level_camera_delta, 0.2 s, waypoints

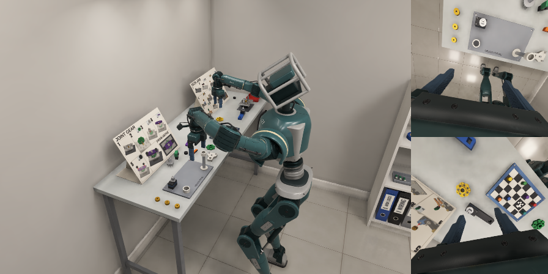R 66 929 1960, 0 100 0, 46 0 -89, 66. L -59 831 1215, 0 100 0, 44 0 90, 110. Base. Camera 1096, -1 52 85, 100 3 0

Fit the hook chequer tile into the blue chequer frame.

done
